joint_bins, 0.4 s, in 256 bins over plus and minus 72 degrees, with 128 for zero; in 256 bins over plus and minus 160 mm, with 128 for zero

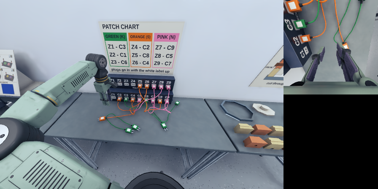R joints -93 105 79 94 74 99 83, 597 359 958, 0 0 -100, -100 -6 0, 36. Torso joints 618. Base. Camera 238 26 1359, 75 23 -62, 30 -95 0

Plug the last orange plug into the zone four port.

112 126 131 141 129 121 94 76 128 128 128 128
